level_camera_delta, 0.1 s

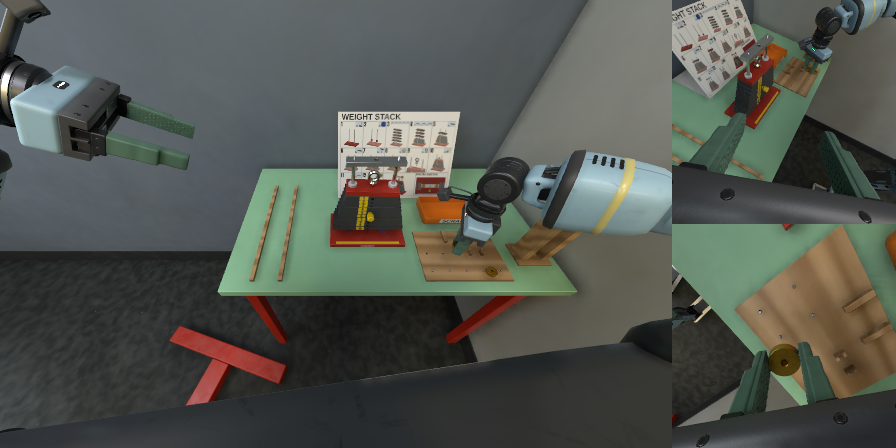R 317 474 344, 0 100 0, 39 0 92, 29. L -212 157 286, 80 54 27, 31 0 -95, 74. Base. Head -7 49. Camera 589, 0 75 66, 100 0 0

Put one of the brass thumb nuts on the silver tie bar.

R496497500500496500471 L500500500
